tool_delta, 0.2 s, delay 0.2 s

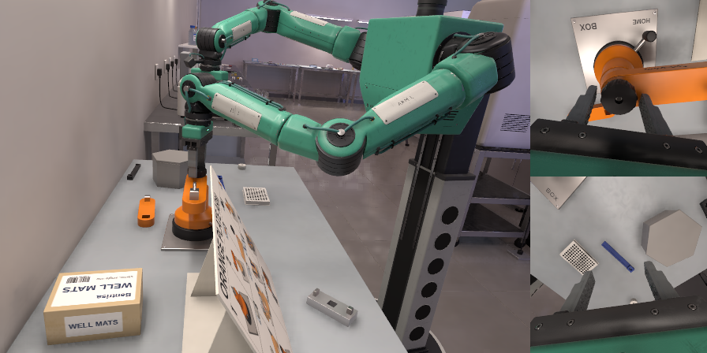R -165 218 1218, 0 100 0, -92 0 39, 70. L -148 327 932, 1 100 0, -14 0 -99, 60. Base. Camera 515, 3 34 94, 100 -9 0

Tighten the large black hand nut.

R500500500 L500500500500500500493 B500500500
